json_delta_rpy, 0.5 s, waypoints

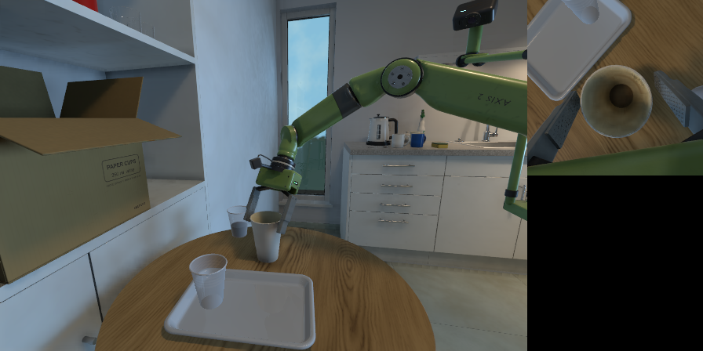R 577 -89 881, 25 43 -87, 87 -50 0, 104. Camera 439 469 1130, 23 -95 -22, -97 -23 -3

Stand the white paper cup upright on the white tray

{"arm": {"position": {"x": -1.3, "y": -0.2, "z": -1.9}, "grip": 0.74}}
